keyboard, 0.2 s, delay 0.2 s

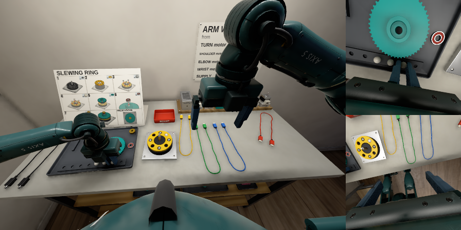R 116 224 220, 0 100 0, 100 0 6, 110. L -246 456 233, 0 100 0, 100 0 9, 15. Base. Camera 480, 0 66 75, 100 0 0

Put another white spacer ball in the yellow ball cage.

L> d26 r25 w8 x6
